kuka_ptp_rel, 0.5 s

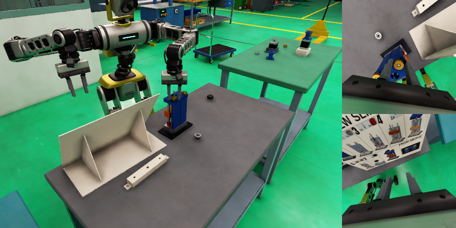R joints 106 81 -87 116 -84 99 -145, 377 -367 293, 14 0 -99, 0 -100 0, 40. L joints 93 5 -90 62 -88 92 -160, 521 1 215, -1 0 -100, -60 -80 0, 33. Torso joints 427. Base. Camera 1233 -534 703, -68 49 -55, 59 81 0

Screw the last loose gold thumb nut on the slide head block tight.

L: PTP_REL {A1 0.16, A2 0.35, A3 -0.30, A4 0.31, A5 0.53, A6 -0.59, A7 61.82}
